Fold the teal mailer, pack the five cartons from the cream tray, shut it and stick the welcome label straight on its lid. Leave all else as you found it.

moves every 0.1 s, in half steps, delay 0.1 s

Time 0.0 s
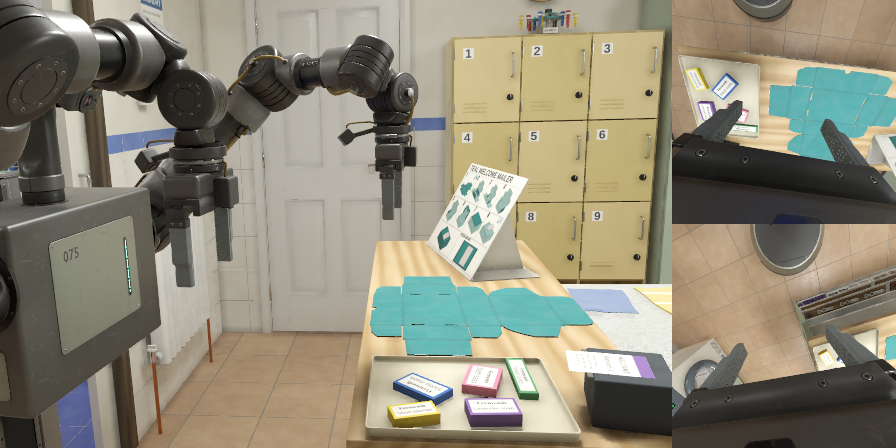C511 R459551437500600500521500598110e431485381 L527550526500600500521500598110e470486553

hold
R500494500 L500494500
R500482500e500484500 L500482500e500484500
R500466500e500466500 L500466500e501466502
R498452501e500452500 L498452501e500452500
R498442501e495448502 L498442501e496450491
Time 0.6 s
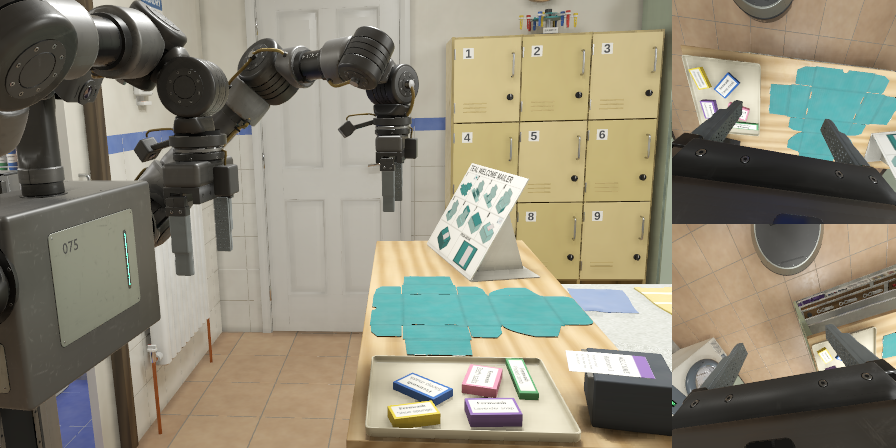C511 R459545437500600500521500598110e431479381 L527544526500600500521500598110e470481552

R500446500e496452502 L500446500e497452493
R500454500e498454501 L499454498e498456496
R500462500e502458499 L499462498e501458502
R500460500e502458499 L500460500e501458502
R500456500e502458499 L501456502e500458500
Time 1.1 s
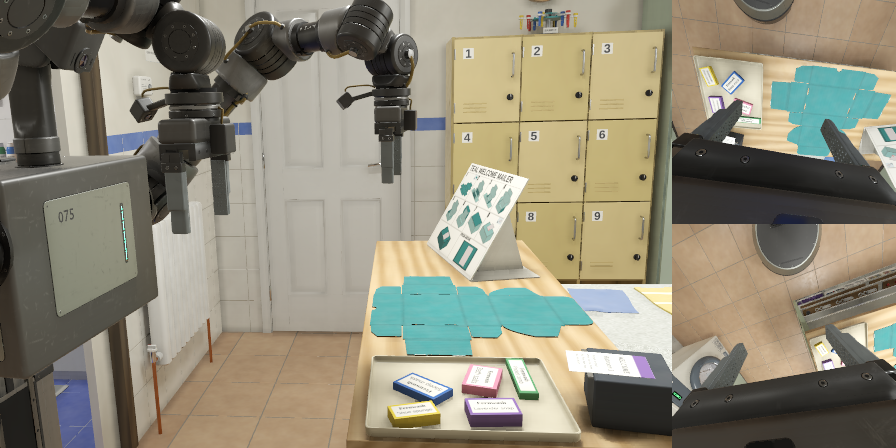C511 R459534437500600500521500598110e430470381 L527533526500600500521500598110e470471551

R500460500e501458497 L500460500e502458504
R498474501e506468495 L500474500e505466511
hold
hold
L500500500
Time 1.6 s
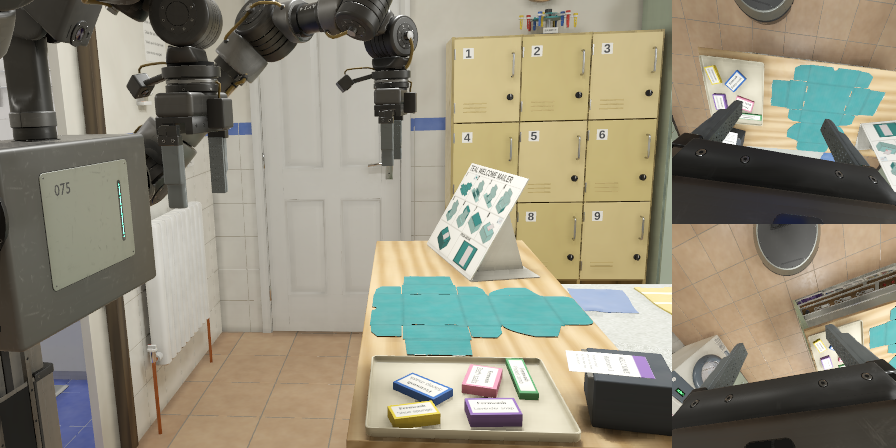C511 R459528437500600500521500598110e432462381 L527527526500600500521500598110e471462553

hold
hold
L489508496500520500460e491492509
L482520490500542500460e484488518
R500500500 L475528487500558500460e486492526
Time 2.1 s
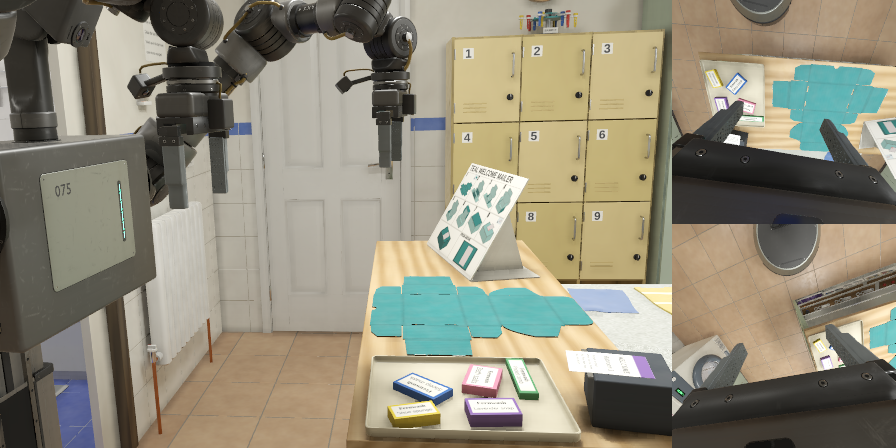C511 R459527437500600500521500598110e431462381 L526528525500600500530500595100e470462553

L472532486500566500460e490498531
L467538486500576500460e498504534
L465542485498582501460e500506533
L462546484498588501460
L460546483500592500464
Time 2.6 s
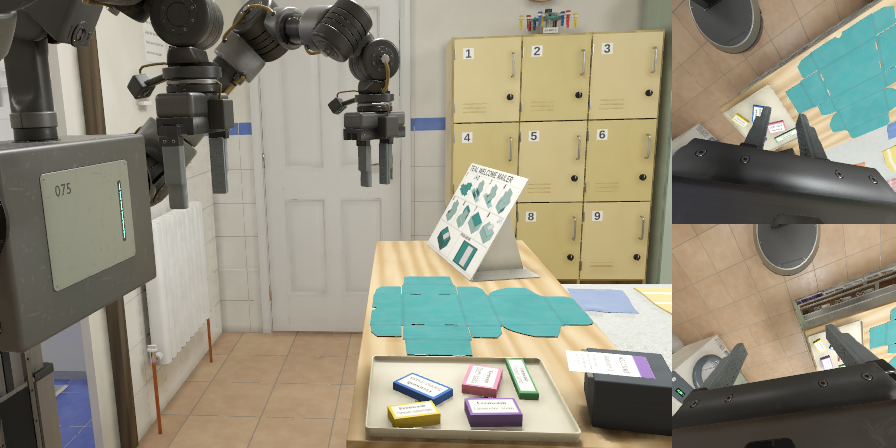C511 R459528437500600500521500598110e431462381 L519537522500600500581500558029e468462561

L456550480500596500500e515522528
L458554480500600500500e520528526
L460556479498602501500e523530522
L462554480500602500500e521526512
L459552477500602500500
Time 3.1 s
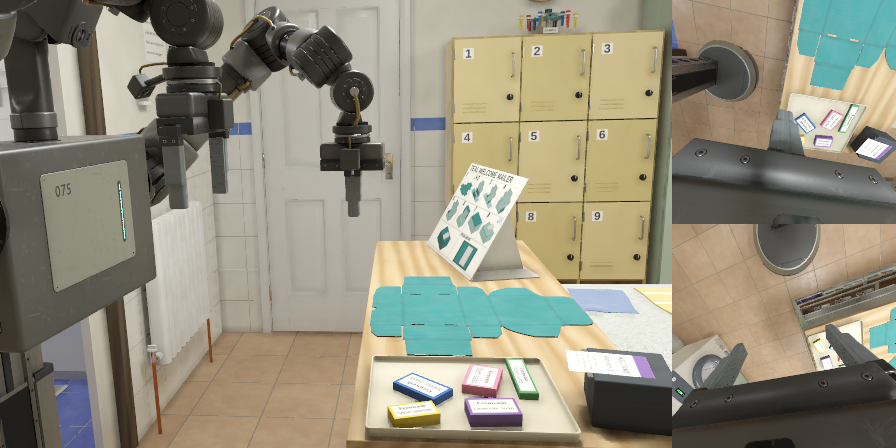C511 R459527437500600500521500598110e431462381 L507552516500600500594500467000e472468567

L459550477500600500500
L455550479500598500500
L457548482500594500500e511508491
L462544484498586501500e509506487
L465542485499582503500
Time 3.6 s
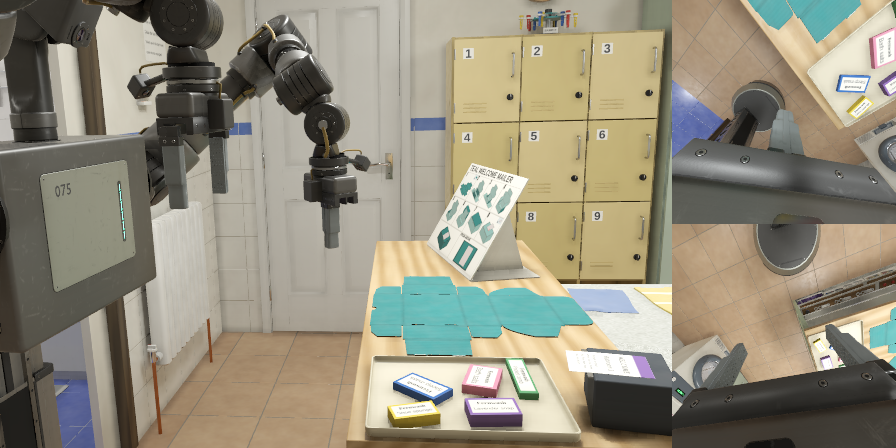C511 R459527437500600500521500598110e431462381 L498563511500600500545500411000e475470566

L469538485500574500500
L475532487500568500500
L477526488500558500500
L481520493500546500500
L488512497500526500500
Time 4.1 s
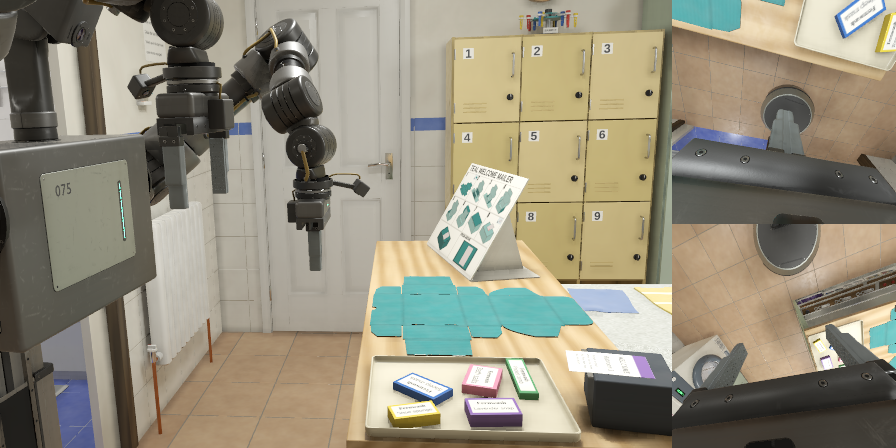C511 R459528437500600500521500598110e431461381 L491572508500600500487500401000e478473562

L496504500498510501500
hold
hold
hold
B500500502
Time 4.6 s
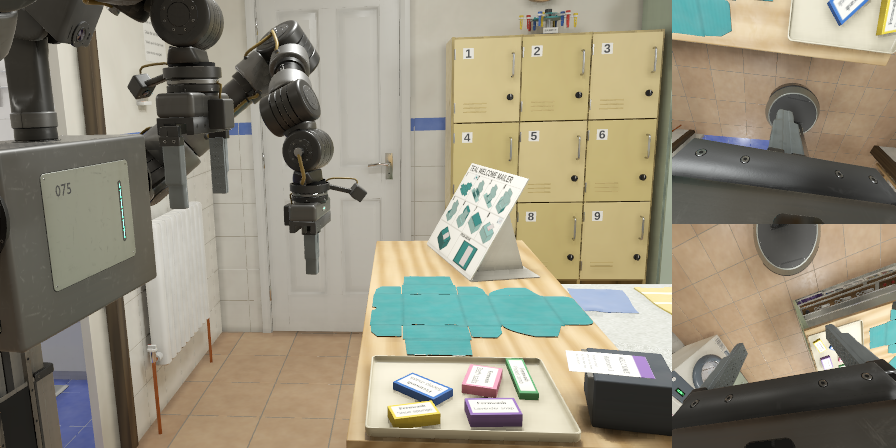C511 R459527437500600500521500598110e431461381 L490573508500600500479500402000e479474562

B500500506
B500500514
L500500500 B500500522
L501500502 B500500529
B500500535
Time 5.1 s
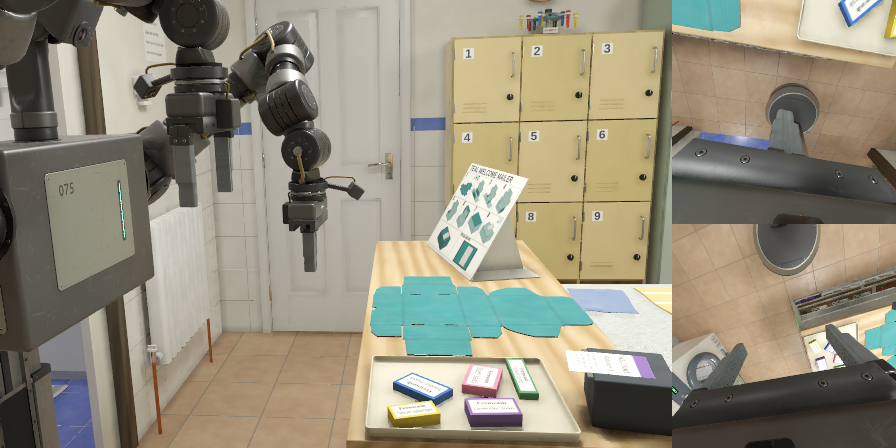C511 R461528441500600500517500599110e435461383 L489573513500600500484500401000e476474566

R501500502 L499500503 B500500542
B500500549
B500500554
B500500560
B500500565
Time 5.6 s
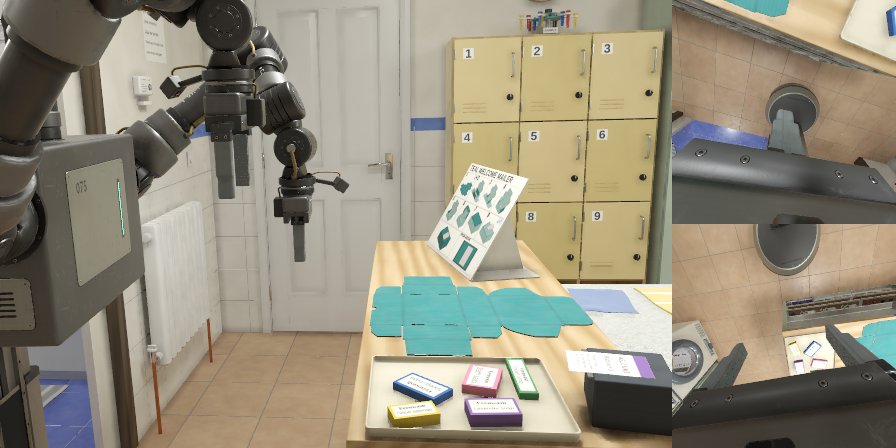C511 R468528457500600500499500600110e451462394 L482573532500600500501500400000e461474582

B500500570
R499498503 L499500503 B500500573
B500500577
B500500580
R498500501 B500500582
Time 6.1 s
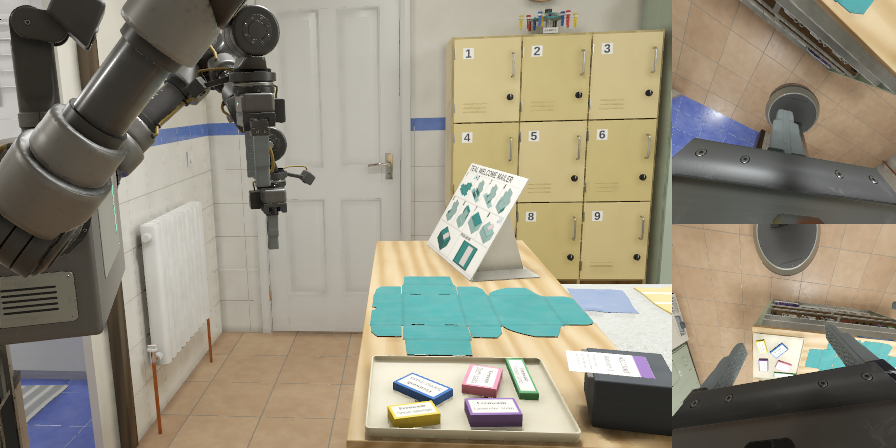C511 R472527483500600500473500596110e472461417 L465573560500600500528500404000e433474601

B500500585
B500500585
B500500585
B500500585
B500500585
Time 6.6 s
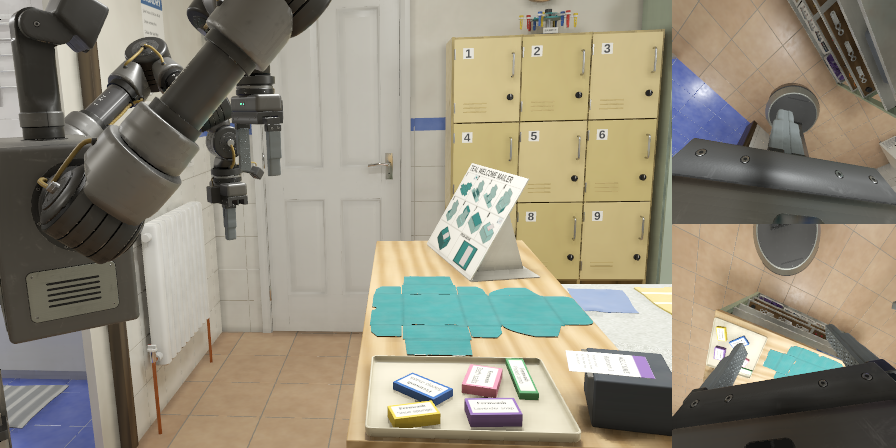C511 R466528516500600500442500581110e489461458 L434573586500600499559500419000e386474614

B500500583
B500500582
B500500578
B500500575
B500500572
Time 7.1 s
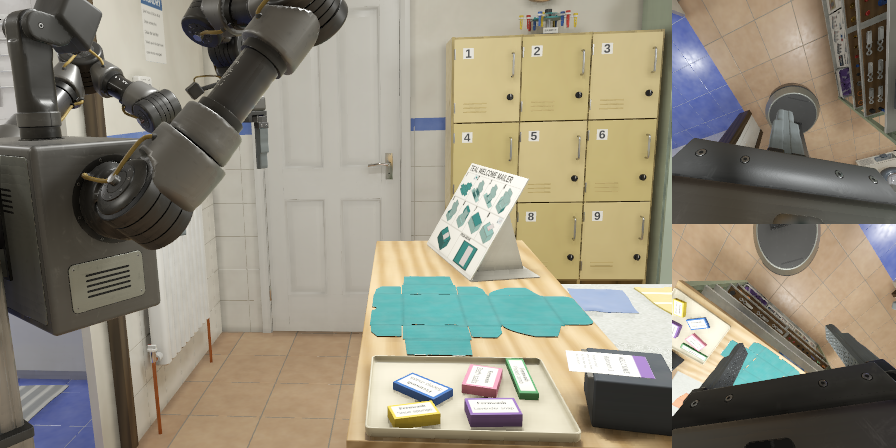C511 R454527539500600500422500563110e492461486 L404573598500600499578500438000e354474613

B500500567
B500500562
B500500555
B500500550
B500500545
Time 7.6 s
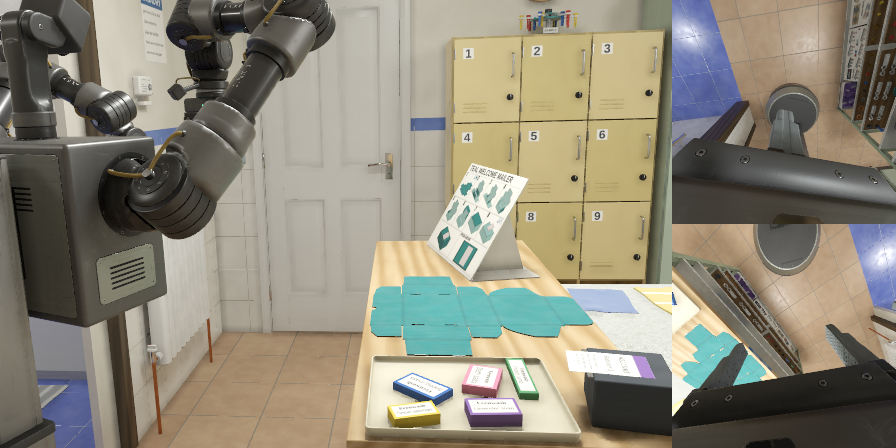C511 R439527556500600500410500543110e488461514 L377573602500600499590500457000e324474604

R502500499 L502498499 B500500538
B500500531
R504500498 B500500524
L502500499 B500500516
L504500498e506494495 B500500509
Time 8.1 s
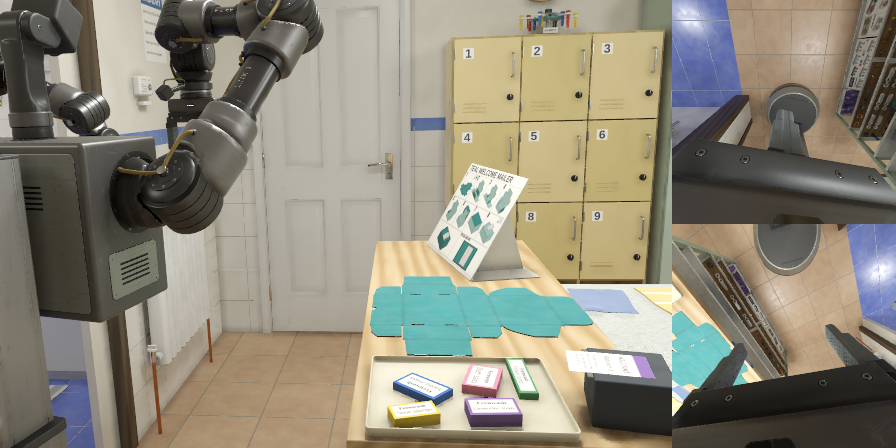C511 R430527563500600500405500532110e484461529 L363573601500600500595500469000e308474596

B502500503
B508500500
B517500499
B526500500
B535500501
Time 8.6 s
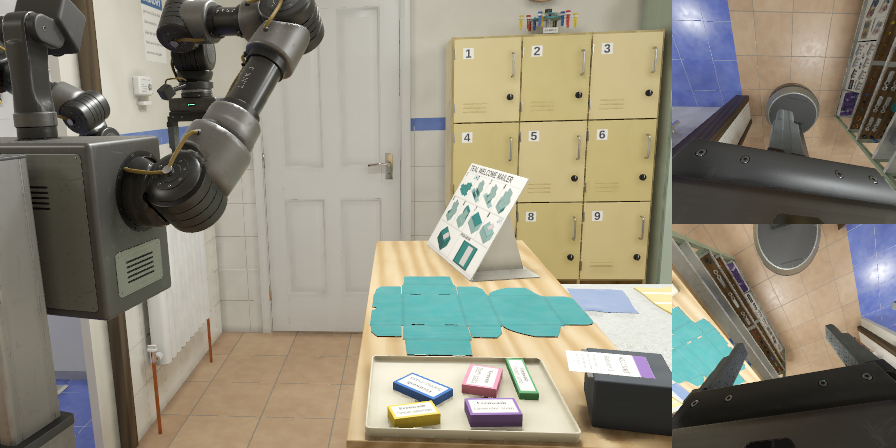C511 R431527567500600500405500531110e484462534 L364572605500600500595500470000e308473598

B544500501
B552500501
B558500501
B562500501
R501500502 B567500501
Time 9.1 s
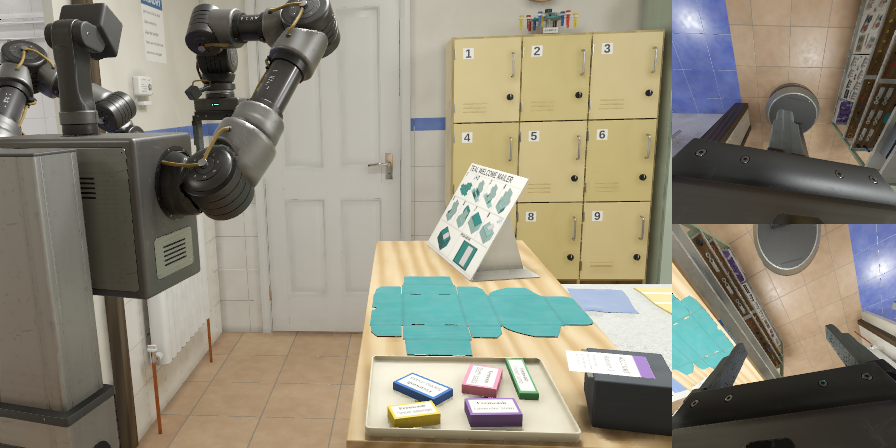C511 R439527593500600500405500530110e491462558 L371573630500600500595500470000e315473621

B569500502
B571500502
B570500502
B569500502
B566500502
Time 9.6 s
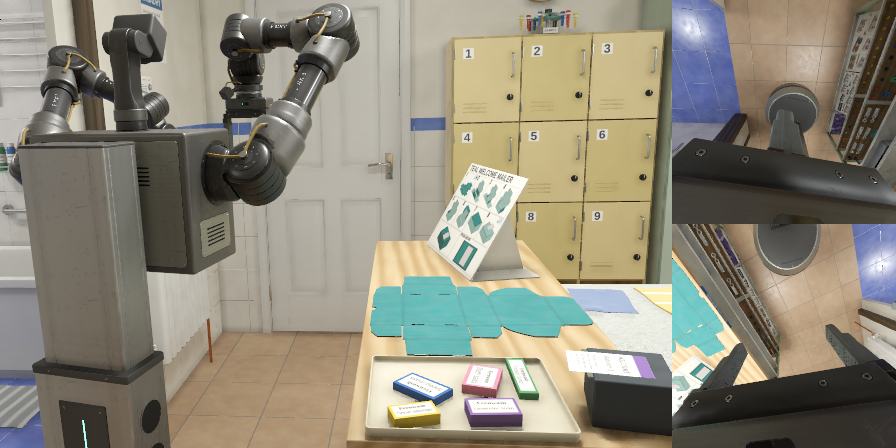C511 R450527630500600500405500530110e502462593 L382573666500600500596500470000e326473655

B560500501
B555500501
B548500501
B541500501
B532500501
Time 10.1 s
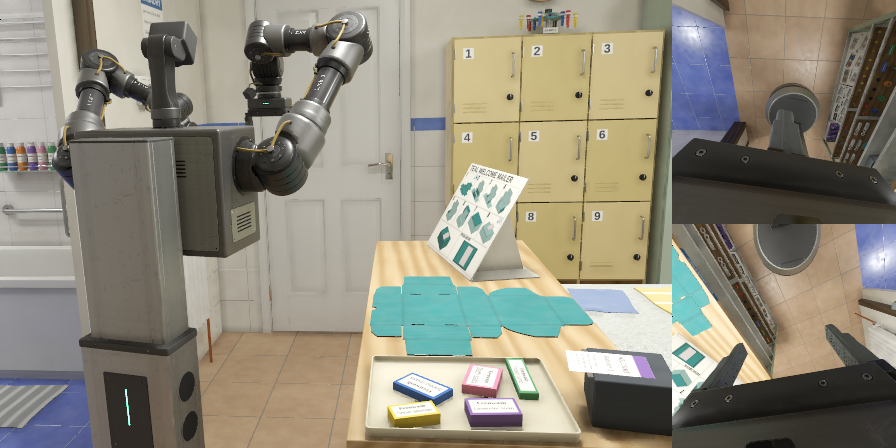C511 R458528659500600500404500529110e511462623 L390573695500600499596500471000e334473685

B523500501
B513500500
B505500499
B501500494
B499500487
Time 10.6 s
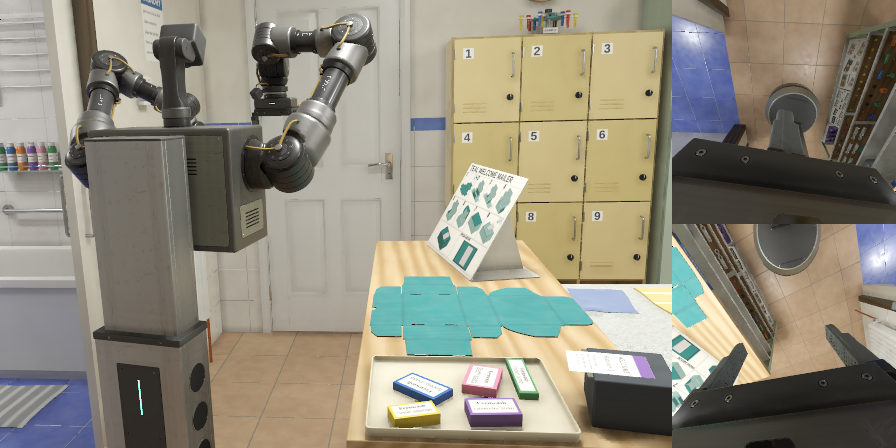C511 R461528667500600500404500529110e514462634 L393573703500600499596500471000e337473695

B499500479
B500500473
R504502500 B500500466
L503500501 B500500459
B500500452
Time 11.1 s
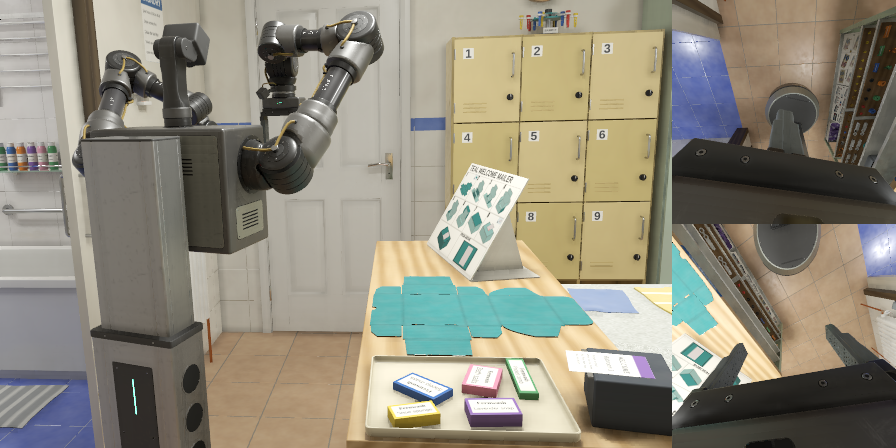C511 R468528661500600500408500538110e518462625 L404573703500600499592500462000e346473700

B500500447
L502500499 B500500440
B500500436
L502500499 B500500431
B500500427
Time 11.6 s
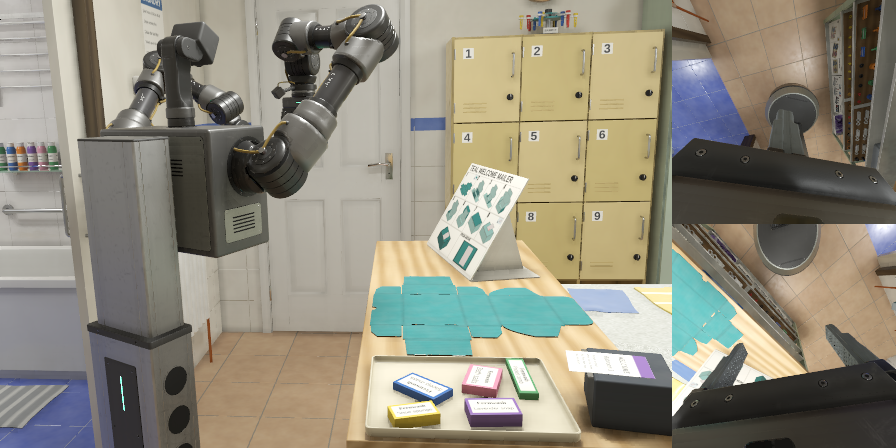C511 R483528646500600500418500557110e523462601 L429573701500600499582500443000e371473710

B500500423
R500498496 B500500419
B500500416
B500500416
B500500415
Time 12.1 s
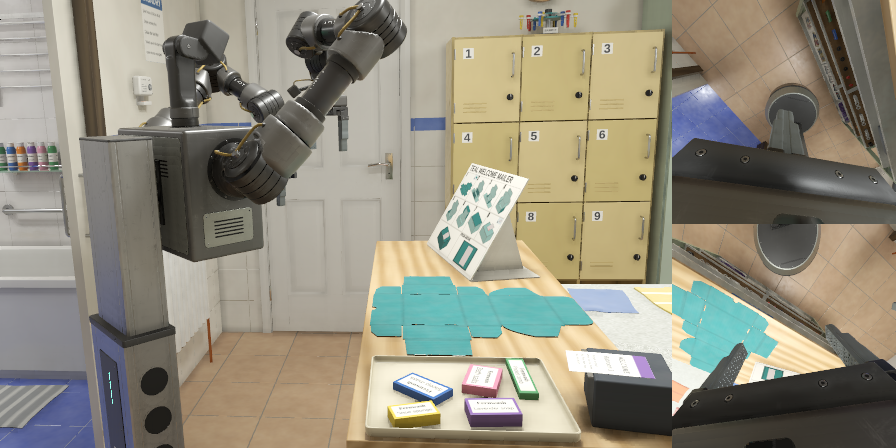C511 R497527621500600500438500579110e523462567 L462573689500600499562500422000e408473715

R498500501 L500500500 B500500414
B500500415
B500500415
B500500416
B500500417
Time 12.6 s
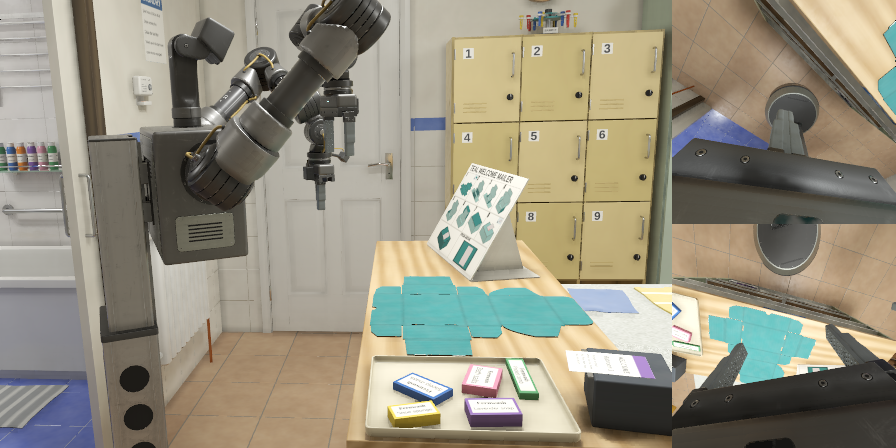C511 R503528588500600500469500595110e508462525 L494573664500600500532500405000e456473705

B500500420
B500500424
B500500428
B500500432
B500500438
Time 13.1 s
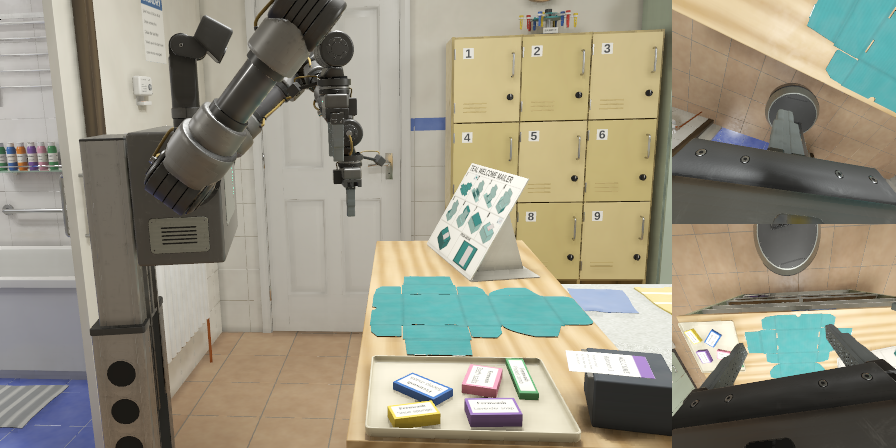C511 R501527563500600500494500600110e492462504 L511573640500600500507500400000e482473691

B500500444
B500500449
B500500455
L499500503 B500500461
R501500502 B500500469
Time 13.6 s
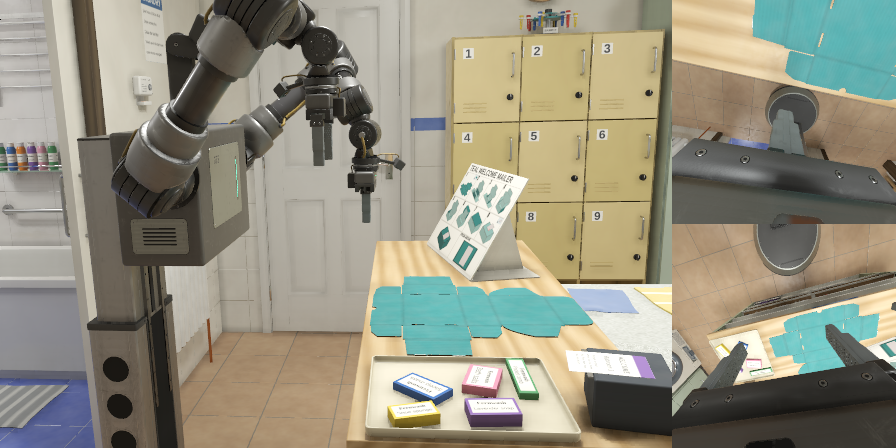C511 R495527546500600500513500599110e473462488 L520573618500600500487500401000e502473673

B500500475
L499498503 B500500483
B500500490
R499500503 L499500503
hold
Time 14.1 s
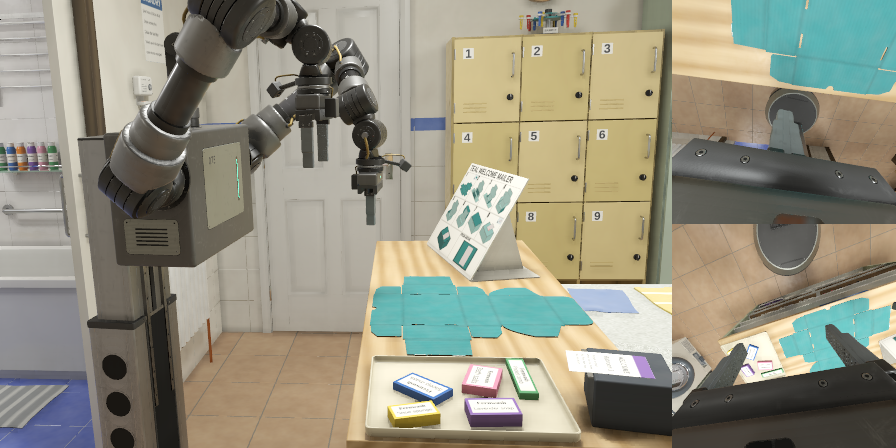C511 R492528540500600500520500598110e465462483 L521573611500600500480500402000e509473665

hold
hold
hold
R514516498499520498460e499498503 L537516499500498496500
R532532499501540497460e499496507 L577534500500496489500e535546500
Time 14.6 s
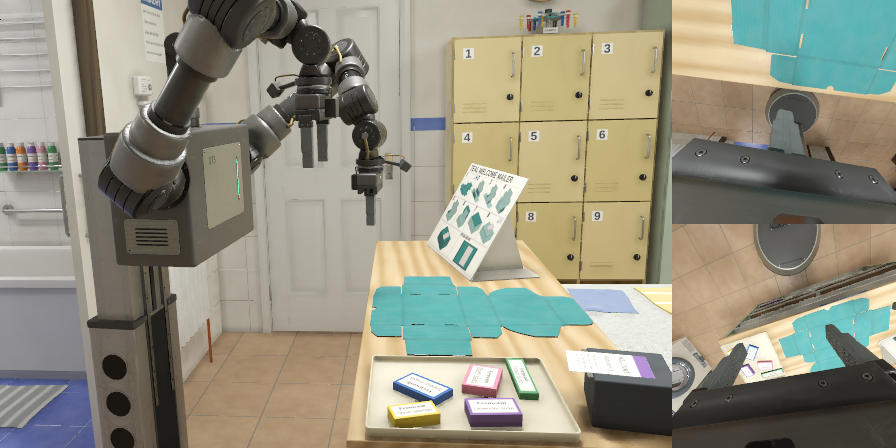C511 R492528540500600500521500598110e465462483 L522573611500600500481500402000e509473665

R545546497501556497460e498494510 L609552503498494486500e546566499
R553552496500564496460e498492514 L626562507497492484500e550580504
R557556496502572495460e512502517 L636568509498490481500e547580497
R560556497503578492460e534520511 L631564509498492481500
R566560495505586491460e551538506 L612556511498494481500e531568495
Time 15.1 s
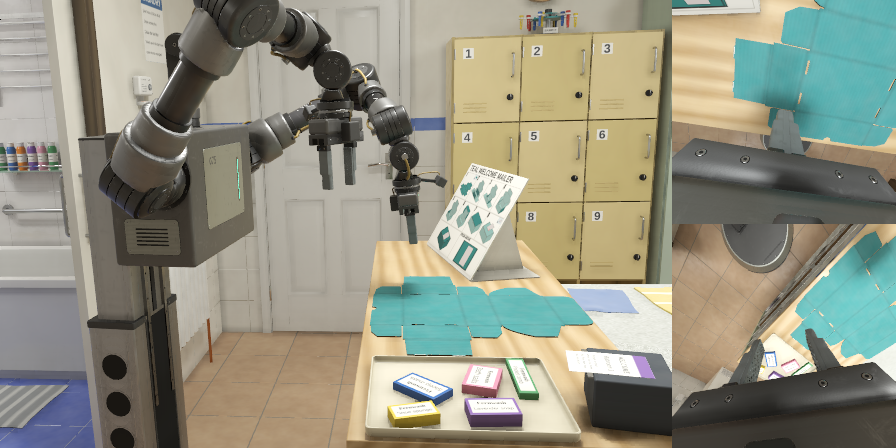C511 R504540539503600499568498573051e466461487 L551587613512599499487500401000e519489664

R570566490506590493460e557550505 L588546511498494486500e526562504
R575570490506594493470e556556503 L552528507498496490500
R574572493507598492500e555558506
R569574493508600490500
R567574494508598490500 L497498499
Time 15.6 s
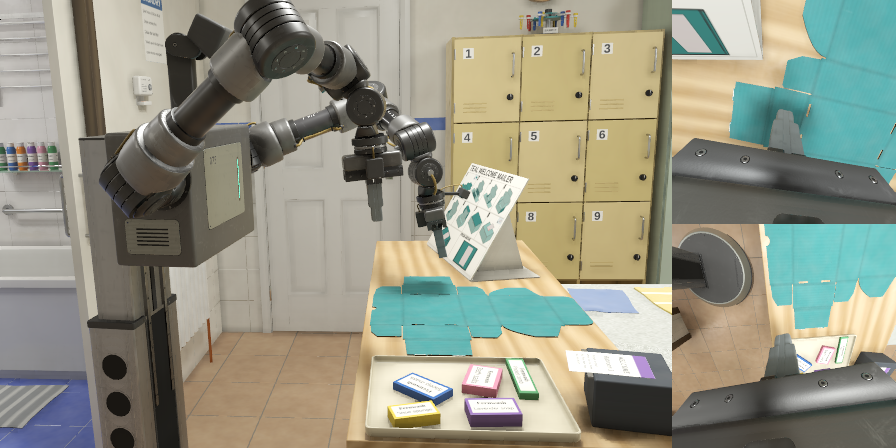C511 R524559537509600499599491491000e482476489 L566595615521598498490500400000e524500664

R570578495509598491500
R571580497511598491500
R567578498513594490500
R563570498513590490500
R561564499514586492500
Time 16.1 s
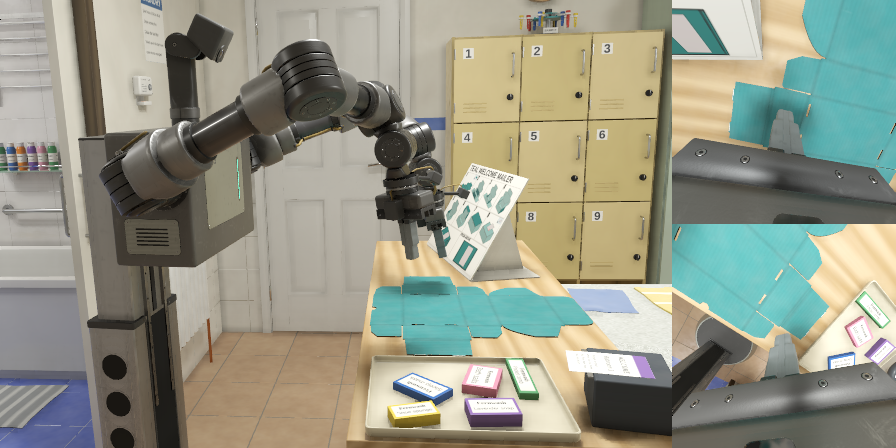C511 R540577536515599499565489425000e492490491 L566595615521598498490500400000e524500664

R561560499514580492500
R556556499512572492500
R551550497512564492500
R542542496510556493500
R533534496509544496500
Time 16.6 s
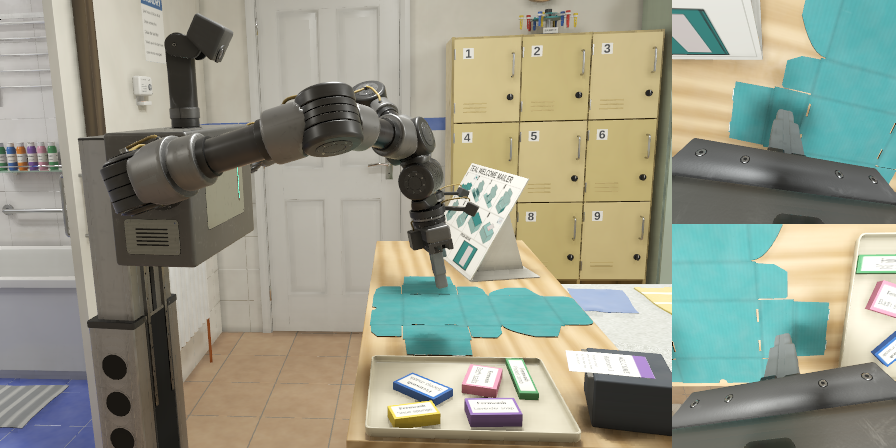C511 R554591536519598498507497400000e499505495 L566595615521598498490500400000e524500664

R519520498505526498500
hold
hold
hold
hold
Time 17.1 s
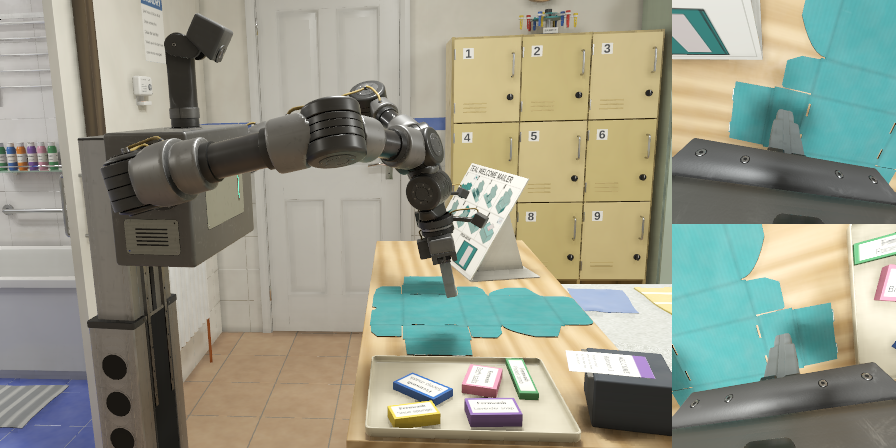C511 R557595535520598498490500400000e501511496 L566595614521598498490500400000e524500664

R500500500
L499500498
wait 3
R500538500e505520502 L498532501
R500576500e510544502 L498568501
R499596498e511556504 L499590503
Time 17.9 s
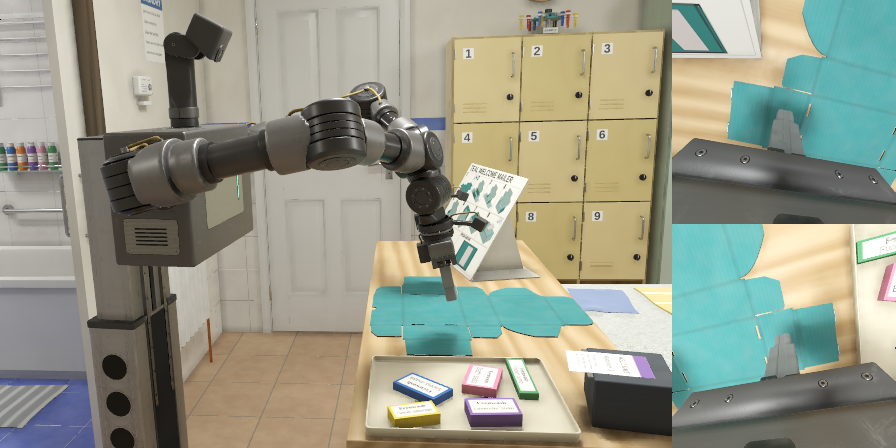C511 R557599535520598498491500400000e501512496 L566599614521598498490500400000e525501664

R501584497 L500584504e516566502
R497560499 L497562503e511556506
R494534501 L495536502e508540503
R496516502 L496518500e503522503
R497510499 L495512498
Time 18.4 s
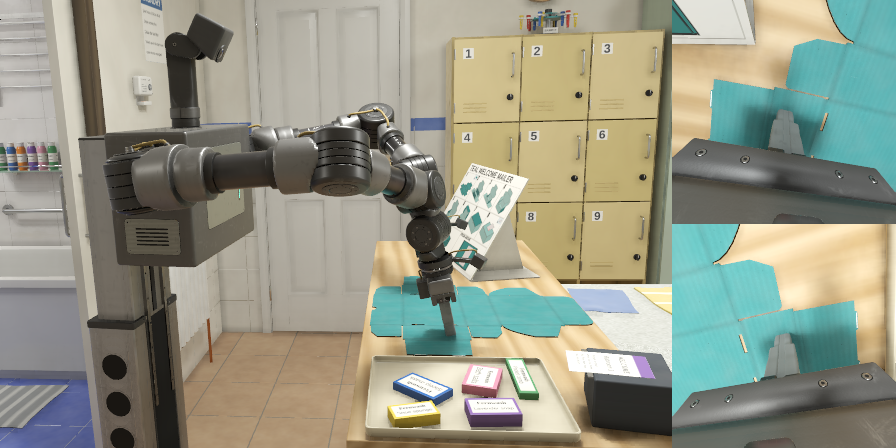C511 R557615535521598498491500400000e503523497 L566615615521598498490500400000e528515664

R492512497 L491512495
R483510492501502502500 L488512492499502503500
R470510487501504502500 L480512485499504503500
R461510481499506503500 L473512479501506502500
R452510480499506503500 L467512475502508504500
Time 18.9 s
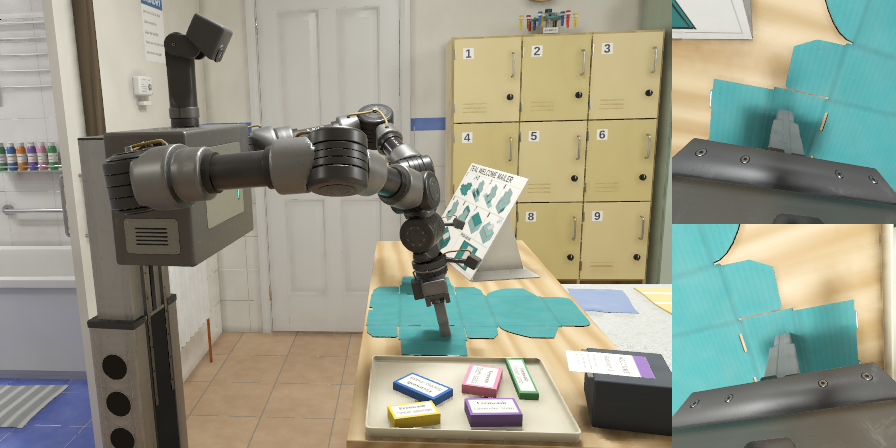C511 R554615534522598498489500401000e502523494 L564615614522597498489500401000e528516664

R450510481499506503500 L467512475500508504500
R460508485501506502500 L473512479499506503500
R473508488 L479512483499504503500
R483508492499502503500
L492510493
